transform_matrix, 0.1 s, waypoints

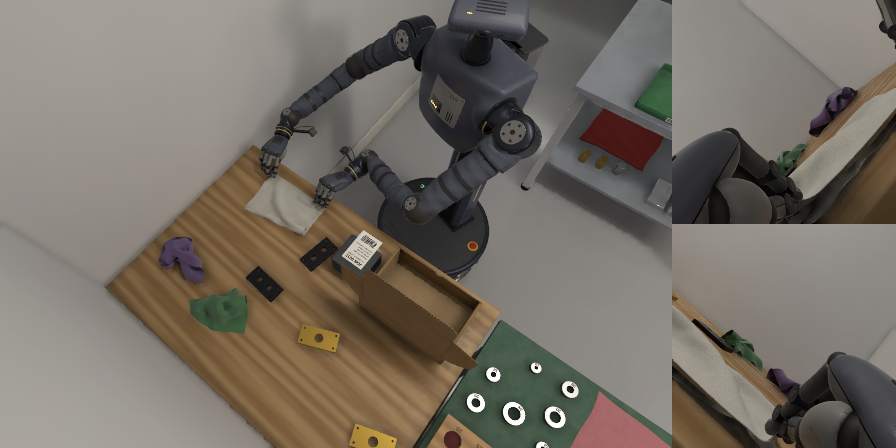R 604 -283 28, 59 43 -69, 51 47 72, 0, tips 11 53 122, 21 49 125, 1 51 126, -12 47 122, -27 49 110. L 524 -96 28, 70 18 -69, -71 8 -70, 0, tips 16 -49 124, 22 -55 127, 5 -42 123, -13 -47 122, -27 -49 109. Base. Camera 817 621 1386, -20 -40 -89, -85 52 -5
right matrix: -0.629 0.511 0.586 0.604 0.775 0.467 0.425 -0.283 -0.056 0.722 -0.690 0.028; gripper: 0.000; thumb: 0.011 0.053 0.122; index: 0.021 0.049 0.125; middle: 0.001 0.051 0.126; ring: -0.012 0.047 0.122; little: -0.027 0.049 0.110
left matrix: 0.067 -0.708 0.703 0.524 -0.981 0.081 0.175 -0.096 -0.181 -0.701 -0.689 0.028; gripper: 0.000; thumb: 0.016 -0.049 0.124; index: 0.022 -0.055 0.127; middle: 0.005 -0.042 0.123; ring: -0.013 -0.047 0.122; little: -0.027 -0.049 0.109
base: 0.000 0.000 0.000

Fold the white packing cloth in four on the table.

right gripper: 0.001; thumb: 0.018 0.075 0.111; index: 0.019 0.032 0.117; middle: 0.004 0.042 0.122
left thumb: 0.018 -0.074 0.111; index: 0.019 -0.032 0.117; middle: 0.005 -0.039 0.121
base: 0.000 0.000 -0.001
